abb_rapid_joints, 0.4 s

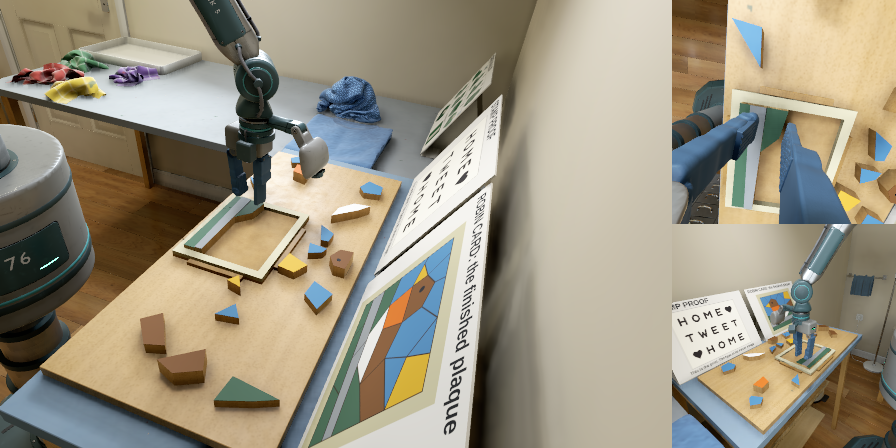R joints -47 38 113 0 29 130, 369 368 72, 0 0 -100, 99 13 0, 33. Torso joints 255. Camera 887 -199 554, -41 71 -58, 83 55 9
MoveAbsJ [-47.3,37.6,112.9,0.1,29.4,129.5], vmax, fine, tool0;
g_MoveTo 32.5;
Set_torso [255.0];

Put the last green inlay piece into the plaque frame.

MoveAbsJ [-47.2,37.1,112.9,0.1,30.0,129.7], vmax, fine, tool0;
